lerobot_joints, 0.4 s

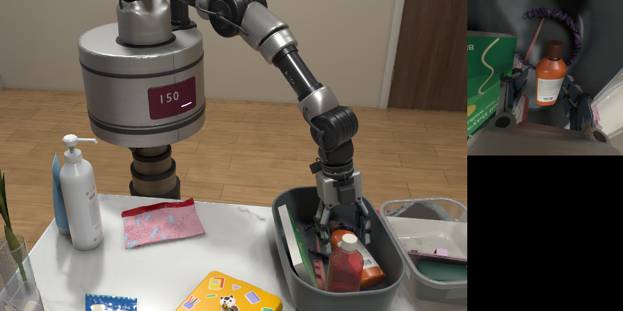R joints -7 88 42 2 39 31, 705 88 69, 20 5 -98, 42 90 12, 74. Torso joints 181. Camera 1262 -633 788, -69 52 -50, 60 80 0
{"j1.pos": -7.0, "j2.pos": 87.8, "j3.pos": 42.0, "j4.pos": 2.0, "j5.pos": 38.7, "j6.pos": 30.9, "grip.pos": 61, "t1.pos": 180.6}

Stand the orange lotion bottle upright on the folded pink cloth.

{"j1.pos": -8.1, "j2.pos": 89.4, "j3.pos": 38.8, "j4.pos": -0.6, "j5.pos": 40.0, "j6.pos": 26.1, "grip.pos": 61, "t1.pos": 180.7}
